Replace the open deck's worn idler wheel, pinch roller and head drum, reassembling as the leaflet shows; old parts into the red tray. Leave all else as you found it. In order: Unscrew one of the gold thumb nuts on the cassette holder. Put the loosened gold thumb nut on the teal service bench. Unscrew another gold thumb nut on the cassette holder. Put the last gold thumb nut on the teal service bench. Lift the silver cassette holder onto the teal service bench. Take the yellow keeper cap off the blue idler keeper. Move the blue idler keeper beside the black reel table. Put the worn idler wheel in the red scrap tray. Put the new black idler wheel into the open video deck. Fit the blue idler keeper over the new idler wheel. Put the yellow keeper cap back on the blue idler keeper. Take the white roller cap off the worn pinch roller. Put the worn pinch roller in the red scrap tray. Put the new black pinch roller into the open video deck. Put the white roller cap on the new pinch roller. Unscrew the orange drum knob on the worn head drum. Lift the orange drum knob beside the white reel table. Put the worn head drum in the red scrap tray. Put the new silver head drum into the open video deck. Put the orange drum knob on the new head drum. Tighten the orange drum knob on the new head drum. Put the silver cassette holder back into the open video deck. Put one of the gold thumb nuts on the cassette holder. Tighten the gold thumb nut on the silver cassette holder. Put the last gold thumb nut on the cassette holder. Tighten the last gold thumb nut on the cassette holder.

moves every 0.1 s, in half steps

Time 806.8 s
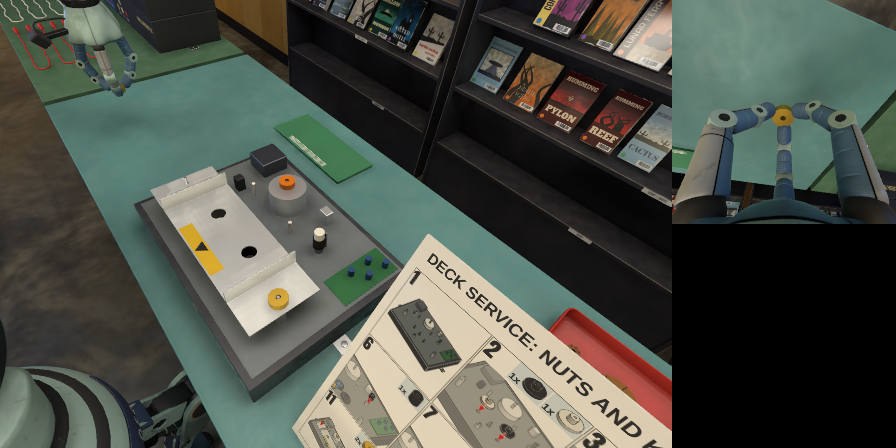C548 R394594422500600501454499589021t500480646i516509645m485509645e415509341

R522468468498472500500
R526474466500472500500
R530482464500470498500
R532488462498470498500
R532494462498472500500
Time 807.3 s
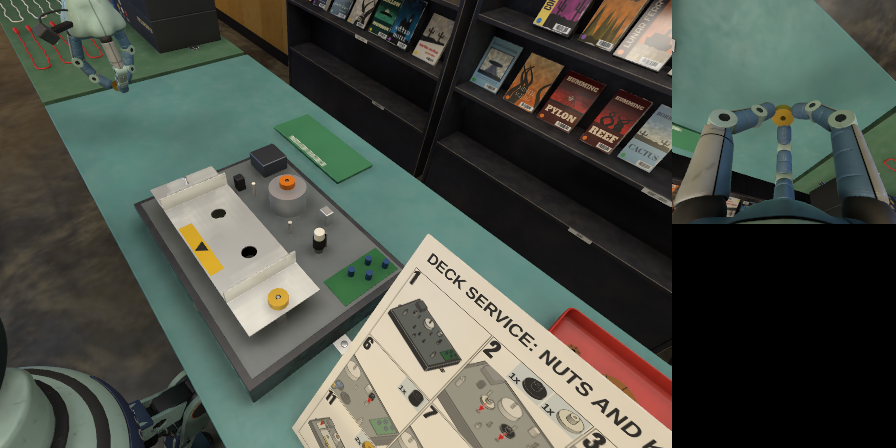C548 R402588413500600500431500572021t500480646i516509645m485509645e420501332

R532498464500472500500
R532500462500472500500
R530500462500470500500
R530498462498470500500
R532498462498472500500
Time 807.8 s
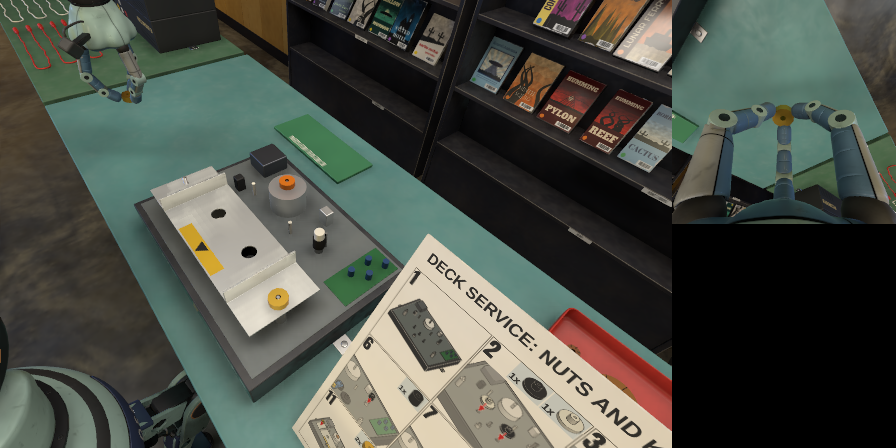C548 R410588403500600500414500550021t500480646i516509645m485509645e425494323

R531500460500472500500
R531500460500470498500
R531500460500470498500
R531502460500472500500
R532502462498472500500t500504498m503497499
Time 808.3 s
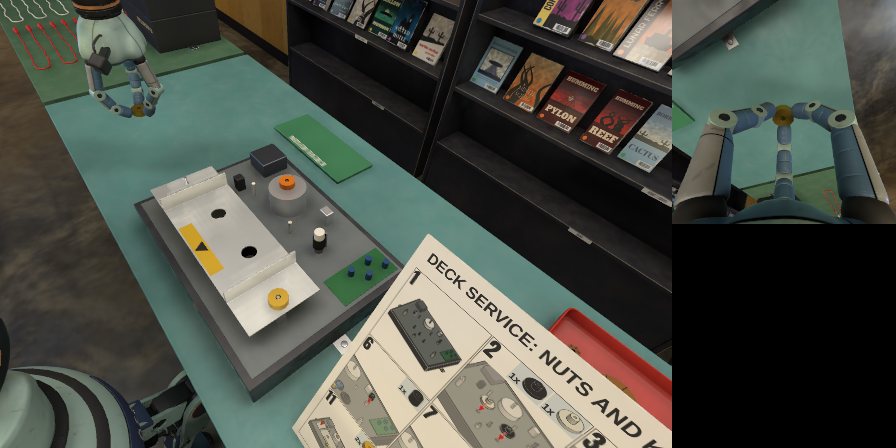C548 R419588392500600501403500525021t500480646i516509645m485509645e429489313

R531500460498470500500
R531498460500470500500
R531498460500472500500
R531498460500472498500
R532498462500470498500
